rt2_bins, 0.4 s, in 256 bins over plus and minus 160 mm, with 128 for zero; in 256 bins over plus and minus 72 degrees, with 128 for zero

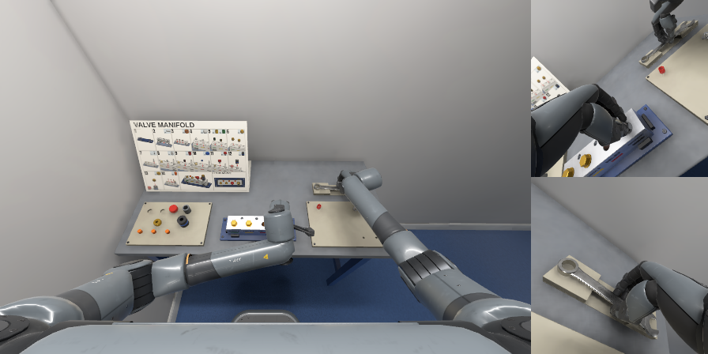R 646 -349 16, -1 0 -100, 100 -8 -1, 15, tips 17 32 124, 25 63 125, 6 64 124, -13 41 59. L 447 -58 88, 0 1 -100, -100 9 0, 4, tips 19 -37 123, 24 -56 123, 6 -57 123, -13 -40 61. Base. Head 0 52. Camera 125 0 752, 62 0 -78, 0 -100 0

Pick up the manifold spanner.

0 128 128 128 128 128 128 253 128 128 128 128 128 128 128 128 128 128 128 128 127 129 127 129 128 47 255 128 127 128 128 128 128 128 129 128 128 128 126 128 128 128 128 128
